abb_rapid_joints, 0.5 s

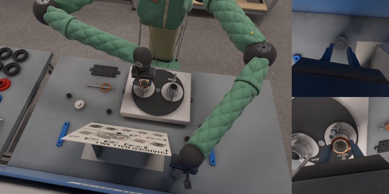R joints 97 25 -97 109 -86 83 -104, 678 56 130, 0 2 -100, 14 -99 -2, 56. L joints 95 34 -109 63 96 -69 26, 1039 335 58, 17 0 -99, -3 -100 0, 42. Torso joints 585. Base. Camera 1129 196 903, -43 -12 -89, -28 96 0
T_ROB_R: MoveAbsJ [96.9,25.3,-96.6,109.3,-85.7,83.1,-104.4], vmax, fine, tool0;
T_ROB_R: g_MoveTo 56.5;
T_ROB_L: MoveAbsJ [95.5,34.3,-108.6,62.5,96.5,-69.1,25.8], vmax, fine, tool0;
T_ROB_L: g_MoveTo 42.4;
Set_torso [585.3];
Set_base [0.0,0.0,0.0];

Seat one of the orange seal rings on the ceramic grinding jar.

T_ROB_R: MoveAbsJ [96.8,25.2,-96.6,109.2,-85.7,83.1,-104.5], vmax, fine, tool0;
T_ROB_R: g_MoveTo 72.5;
